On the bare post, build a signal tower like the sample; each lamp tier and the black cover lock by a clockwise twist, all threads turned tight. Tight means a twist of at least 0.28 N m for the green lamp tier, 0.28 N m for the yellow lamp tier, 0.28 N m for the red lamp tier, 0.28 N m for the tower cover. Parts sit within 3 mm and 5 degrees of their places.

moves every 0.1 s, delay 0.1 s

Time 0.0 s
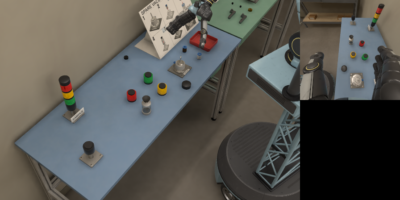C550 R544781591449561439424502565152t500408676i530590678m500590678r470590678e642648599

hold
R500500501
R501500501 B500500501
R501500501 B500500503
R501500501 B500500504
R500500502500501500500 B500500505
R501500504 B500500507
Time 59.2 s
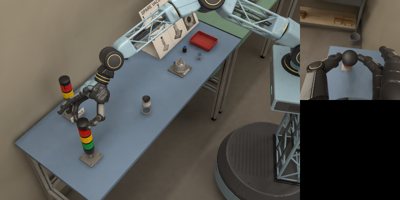C550 R432790471457570443418495557041t500466676i530594676m500531678r470595676e558709566

hold
R500502500
hold
hold
R500501499500506500500
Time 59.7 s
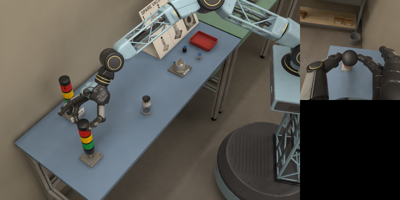C550 R432792471457570443418496557041t500466675i530594676m500531678r470595676e557710566

R501502499500513500500
R501502498501518500500
R501502498501520500500
R501502498501520501500
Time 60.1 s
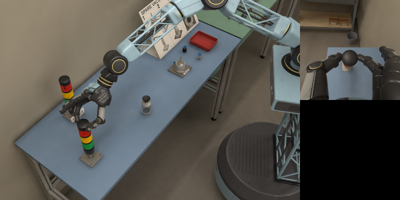C550 R432792471451570448425497566041t500466675i530594676m500531678r470595676e560702560

R501502498501519501500
R501502498501518500500
R501502498501517500500
R501502498501516500500
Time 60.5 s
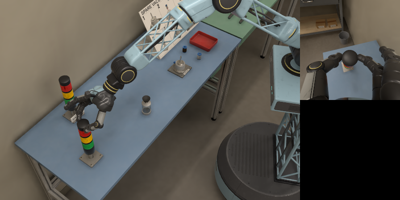C550 R432792470439570464447497584041t500466675i530594676m500531678r470595676e567690541

R501502498501516500500
R501502499501516500500
R501501498501516500500e518500445
R501502498501516500500
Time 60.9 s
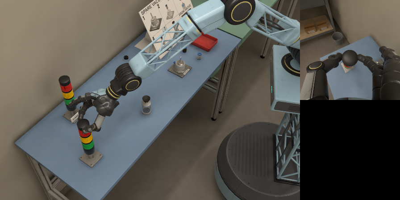C550 R432792470433570478466497594041t500466675i530594676m500531678r470595676e574686520

R500502498501516500500
R501502498501518500500
R500502498501519500500
R501502497501521500500
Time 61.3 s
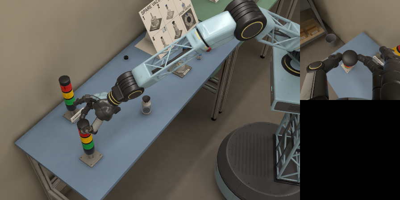C550 R432792470430571493487497599041t500466675i530594676m500531678r470595676e580689500

R501502497501521500500
R501501497501522500500
R500501497501522500500
R500501497501522500500
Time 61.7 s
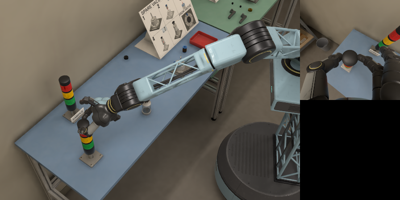C550 R432792470431571513515497599041t500466675i530594676m500531678r470595676e586698481

R500501497501522500500
R500501497501522501500
R500501497501522501500
R500501497501520500500
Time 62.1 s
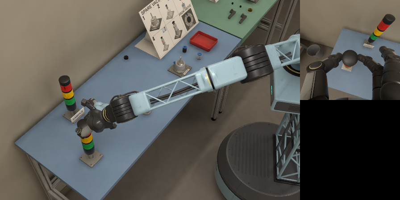C550 R432792470438571533543496590041t500466675i530594676m500531678r470595676e585713471

R500501498500517500500
R501501499500512500500
Rt500528490m500456480
R502501499500503500500
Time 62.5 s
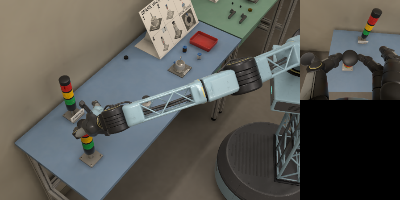C550 R432793469446571546562496579041t500467675i530594676m500532678r470595676e579726471

hold
hold
R502500499500501500500t500517495m500471490
R502500500500500500500t500503499m500495499
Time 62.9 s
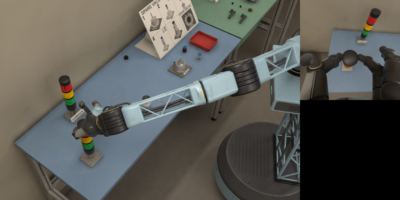C550 R432793469447570547562495578041t500467675i530594676m500532678r470595676e578727471

R502499500t500499500m500501500
R502498500499500500500
R501495500499499500500t500500499
R501490500t500499500m500500499
